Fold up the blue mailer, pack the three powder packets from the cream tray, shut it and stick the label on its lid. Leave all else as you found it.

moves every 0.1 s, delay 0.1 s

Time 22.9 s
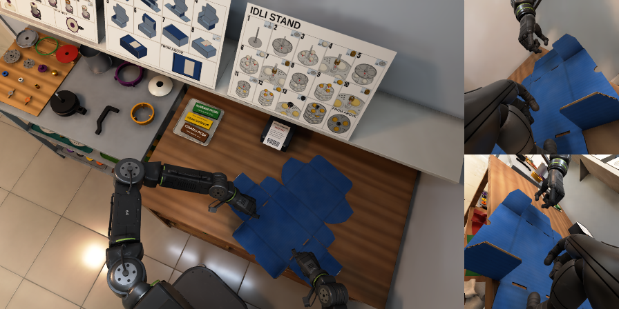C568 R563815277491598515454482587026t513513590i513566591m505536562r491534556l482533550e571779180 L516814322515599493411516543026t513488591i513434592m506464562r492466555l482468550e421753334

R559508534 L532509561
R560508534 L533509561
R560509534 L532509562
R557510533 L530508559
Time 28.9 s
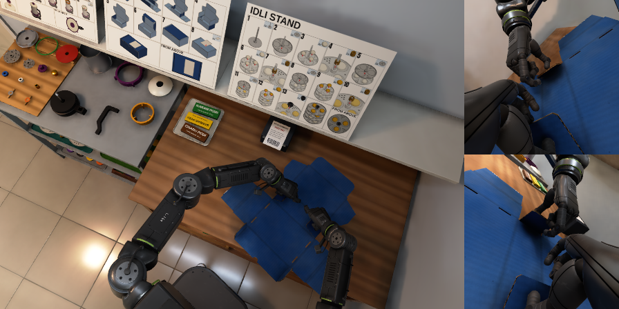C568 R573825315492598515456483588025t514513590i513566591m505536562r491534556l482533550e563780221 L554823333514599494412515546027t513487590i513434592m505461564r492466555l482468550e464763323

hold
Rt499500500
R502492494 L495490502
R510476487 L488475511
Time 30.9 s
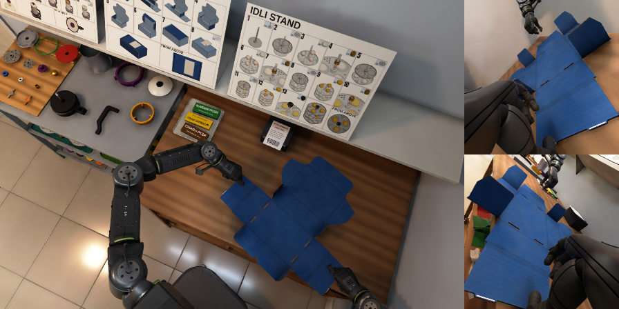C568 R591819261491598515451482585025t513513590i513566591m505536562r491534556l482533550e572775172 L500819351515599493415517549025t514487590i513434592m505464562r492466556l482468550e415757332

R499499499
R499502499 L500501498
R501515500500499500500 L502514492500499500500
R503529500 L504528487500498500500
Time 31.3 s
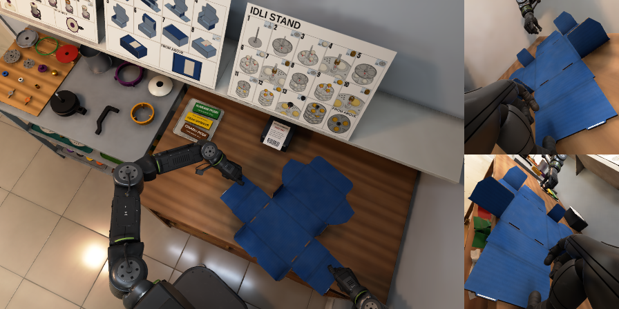C568 R591819261491598515451482585025t513513590i513566591m505536562r491534556l482533550e572775172 L500819351515599493415516550025t514487590i513434592m505464562r492466556l482468550e415757332

R502534500 L504533486
R501529500 L503529490
R498518501 L502518493
R496508502 L502508494e505502500
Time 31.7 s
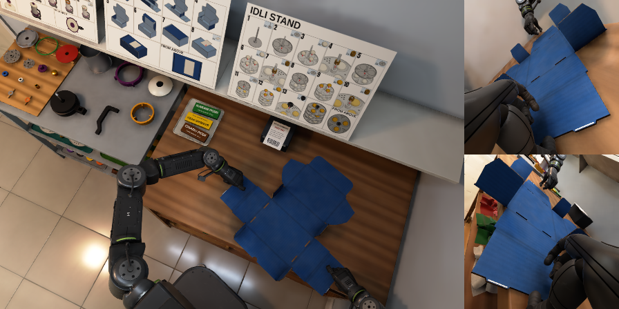C568 R592829262490598515450482585025t513513590i513566591m505536562r491534556l482533550e570779175 L502829347515599492414516548025t514487590i513434592m505464562r492466556l482468550e417762331

R495502504 L503502495
R495500504 L503500495
hold
R497499502500499500500 L502500497
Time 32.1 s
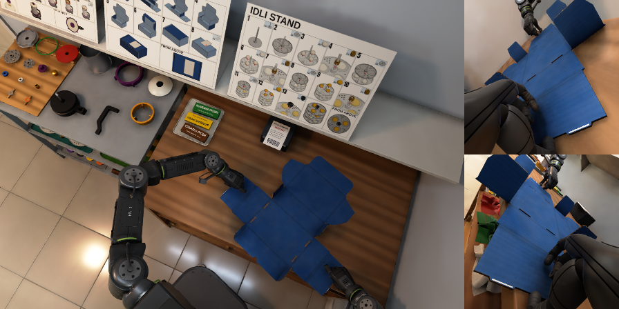C568 R591830263491598515450482585026t513512591i513566591m505536562r491534556l482533550e570780175 L503830346515599493414516548026t513487590i513434592m505464562r492466556l482468550e418762331

hold
Lt501499500
R498500501
Rt501502499
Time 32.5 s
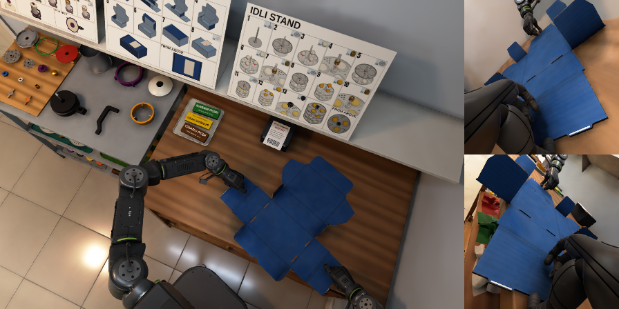C568 R591830263491598515449483584027t513512591i513566591m505536562r491534556l482533550e570780176 L503830346514599493414516548027t513488591i513434592m505464562r492466556l482468550e418762331

Rt501503499 Lt501498500
hold
R498498501 L501498498t501497500
R497494501t502503499 L501495498
R497490502 L501491498
R497485503t502504499 L502486497t501496499
R495481504e505492500 L503481495t501495498
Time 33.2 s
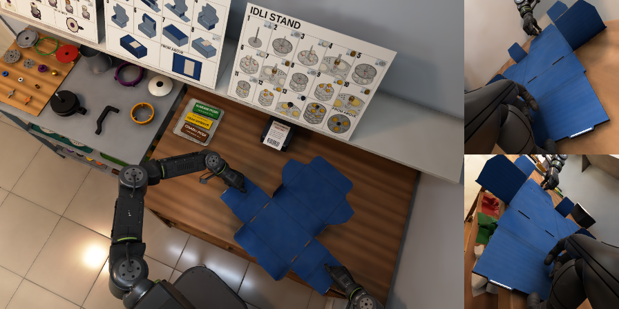C568 R590828263491599515449483584027t513512591i513566591m505536562r491534556l482533550e570779175 L503828346514599493414516548028t513490592i513434592m505464562r492466556l482468550e417761332

R493477506t502504498 L505476493
R489475509t502505498 L508474490t502494498
R487475511 L511474487
R484477514 L514477485t503494497
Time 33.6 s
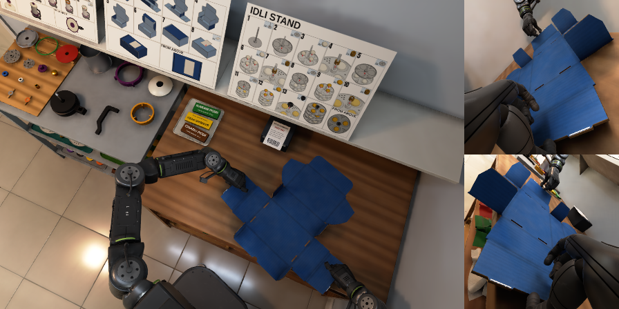C568 R589820265491599515449483584026t514512591i513566591m505536562r491534556l482533550e572776175 L505820344514599493414516548027t512489591i513434592m505464562r492466556l482468550e416757332

R482480516t502505498 L517481483
R488485510 L511486489t504495498
R500492498 L499492500
R512504487 L487505512e494500499
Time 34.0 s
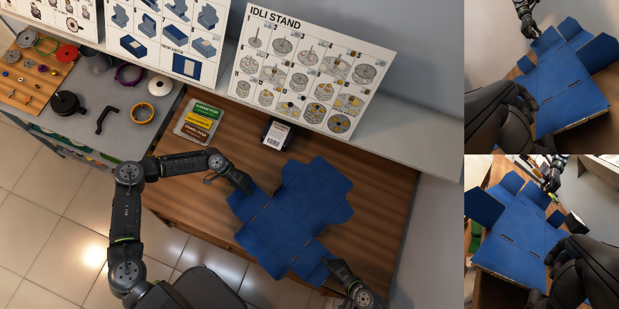C568 R585815268491599515449483584022t515517589i513566591m505536562r491534556l482533550e573775176 L508815341514599493414516548021t515483589i513434592m505464562r492466556l482468550e417755333

R520519480t499498501 L480519519t499502502e494506497
R518533482t498497502 L481533517t498504502e502514497
R511542489 L487541511t497504502e507519496
R505538495t499498501 L494536506
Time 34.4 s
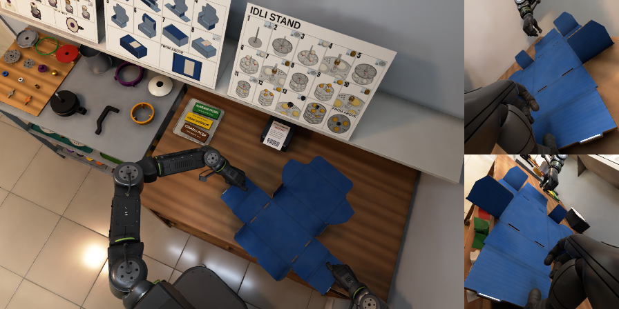C568 R591823263490598515449482584024t514514590i513566591m505536562r491534556l482533550e572777175 L503823346515599492414517548024t514486590i513434592m505464562r492466556l482468550e416758332

R501525498 L497523502t499501500
hold
hold
Rt500499500
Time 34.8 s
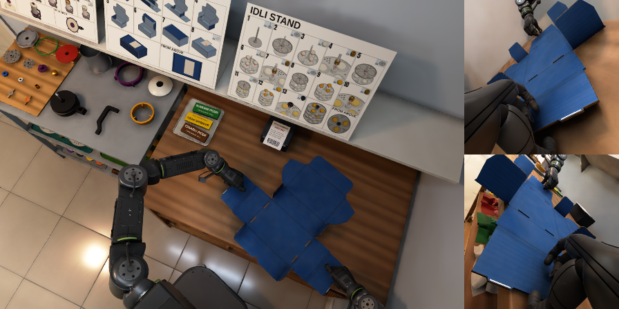C568 R591830263491598515449482584025t513514590i513566591m505536562r491534556l482533550e571779176 L502829347515599493414517548025t513487590i513434592m505464562r492466556l482468550e417761332

R499499500
L500497499
R502498498t500499500 L504486496
R504498495 L509475490500499500500
R504497495 L523477478
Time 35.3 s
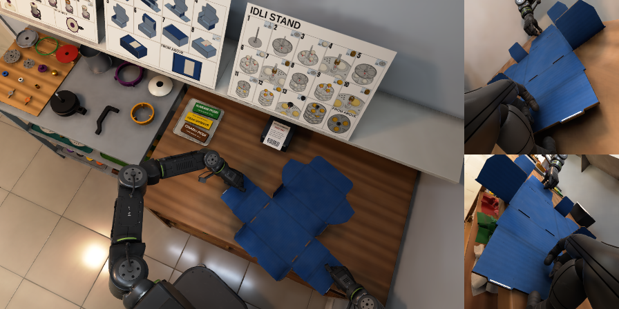C568 R592829263491598515449482584026t513513590i513566591m505536562r491534556l482533550e571779176 L503827347515599493414516548025t513487590i513434592m505464562r492466556l482468550e417760332

R502498496 L536486465
L545496456e529500503
Rt500501500 L546502454e533501502
L536511462e530505500
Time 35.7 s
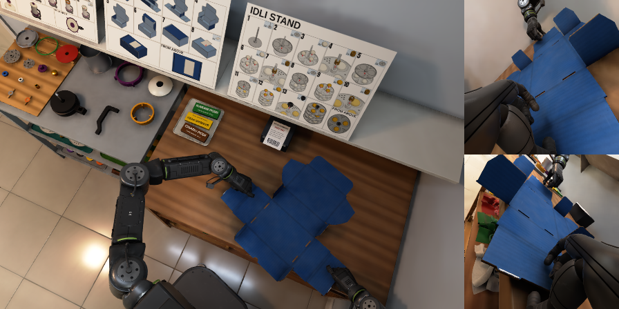C568 R593829262491598515449482584026t513512590i513566591m505536562r491534556l482533550e571779175 L514823336514599493413516547025t513487590i513434592m505464562r492466556l482468550e424759333

R499500498 L524520473e523511497
R499502498 L512524485500500499500e516514496
R499504499 L505521493
R497504501 L501513497
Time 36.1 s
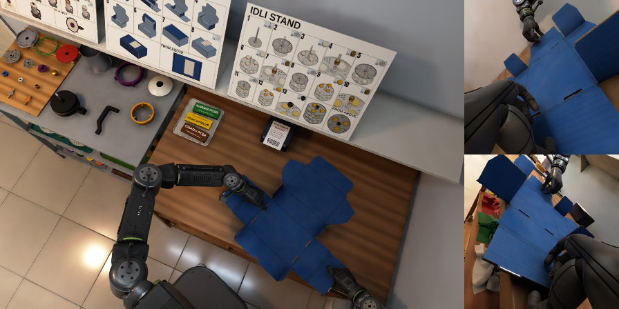C568 R593829261491598515449482584025t513513590i513566591m505536562r491534556l482533550e571779175 L522829328515599493413516547025t513487590i513434592m505464562r492466556l482468550e430762332

R495503503 L499508499
R495501505
R495501506
Lt501501501
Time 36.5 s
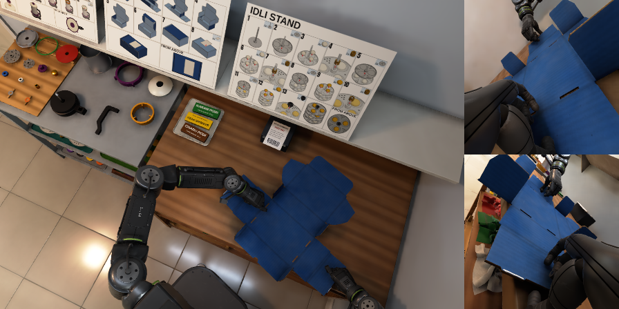C568 R591830262491598515449482584025t513513590i513566591m505536562r491534556l482533550e570780176 L522830327515599494413516547024t513486590i513434592m505464562r492466556l482468550e430762332

hold
Lt501502501
hold
Lt500502501
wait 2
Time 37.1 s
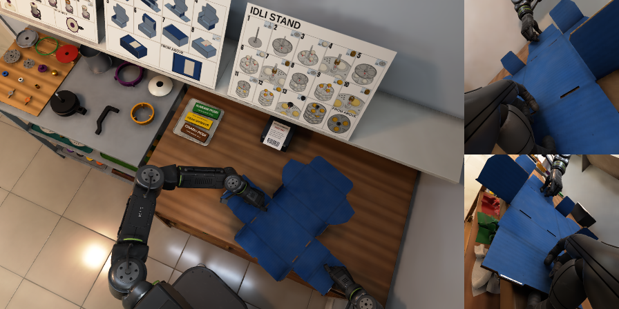C568 R591830263491598515449482584025t513513590i513566591m505536562r491534556l482533550e570780176 L523830328514599494413515547025t513487590i513434592m505464562r492466556l482468550e431762332

hold
Lt500502502
hold
R500500501 Lt500503502
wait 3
R501498500 L497492501
R501497500 L492478504
L481470515
L468470526t500500499
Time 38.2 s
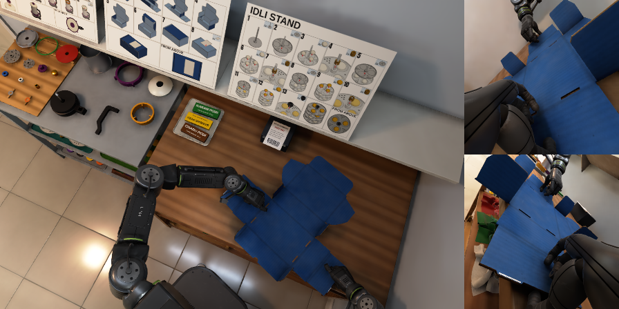C568 R592830263491598515449482584025t513513590i513566591m505536562r491534556l482533550e570780176 L522827328514599493413516547027t513489592i513434592m505464562r492466556l482468550e427759333

R498498498 L458479535t500498499e467490500
L455489539e472493499
R500499500499499500500 L457500540
R500500500 L462510535499500499500
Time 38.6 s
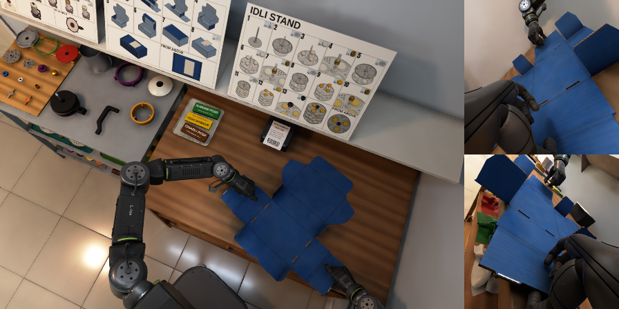C568 R591830263491598515449482584025t513513590i513566591m505536562r491534556l482533550e570780176 L509820339515599493414517547026t513487591i513434592m505464562r492466556l482468550e417757333

L474522524499500498500
R499500499501500500500 L487530511498500497500
R500499499503500501500 L499526499498500497500
R499499500505500502500 L507516492
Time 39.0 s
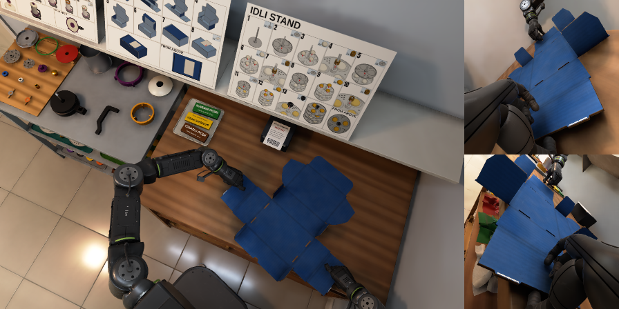C568 R591830263491598515449483584025t513513590i513566591m505536562r491534556l482533550e570780176 L501827347518598491414520547025t513487591i513434592m505464562r492466556l482468550e416762331

R495500504504500502500 L512507487
R489498510 L514500483
R486487513499500499500 L514487483501500502500e506490504
R484474514496500498500 L513474484502500504500e504480507
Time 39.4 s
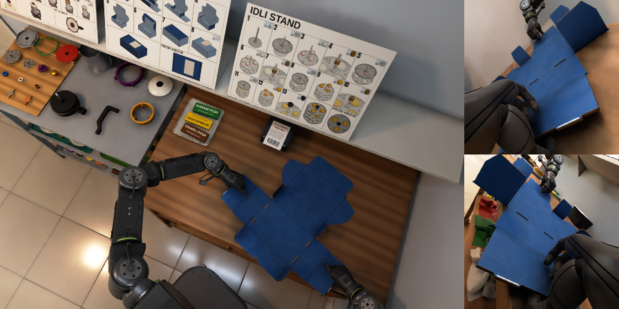C568 R590830265489598518449478583025t513513590i513566591m505536562r491534556l482533550e570781177 L505829343519598490414521547025t513487591i513434592m505464562r492466556l482468550e417762331

R484464514 L513464485503500504500
R483460514e510486504 L514461484
R481460516499500499500 L517462482t500499499
R479463518 L521464480t500498499
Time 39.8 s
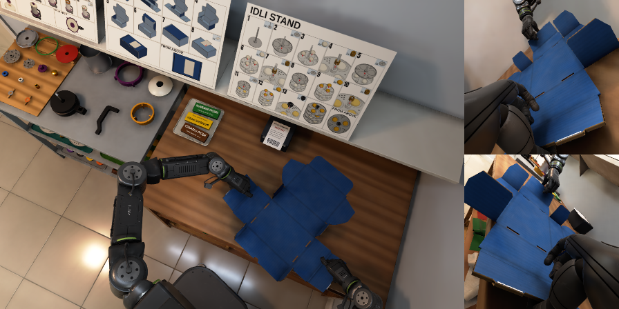C568 R585819270491598515449483584025t513513590i513566591m505536562r491534556l482533550e573776178 L510819338515599493413516547026t513488591i513434592m505464562r492466556l482468550e418755333

R476467521 L523469477t501498499
R475472521 L523474477
R481481515 L517483482
R490490507 L508492491t501499500
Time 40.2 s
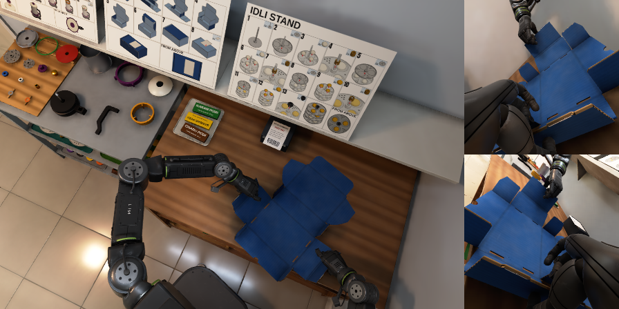C568 R577808276491599514448483584025t513513590i513566591m505536562r491534556l482533550e574775181 L517809332515599493413516547025t513487590i513434592m505464562r492466556l482468550e422751335

R504504494 L494504504
R516513484 L482512516
R526514475 L473512525e484505497
R530508470 L469505529e481501497
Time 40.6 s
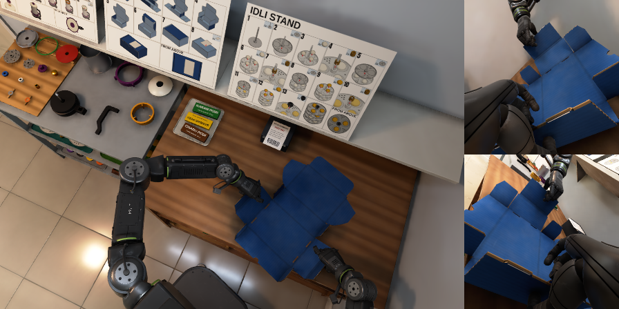C568 R579809275491599514448483584025t513513590i513566591m505536562r491534556l482533550e574775179 L515810333515599493413516547025t514487590i513434592m505464562r492466556l482467550e419752334

R530497469 L468494530e482497498
R528485471 L470483528e481491498
R521469478 L478468520t499500500
R513458487e508479494 L487458512t499501500
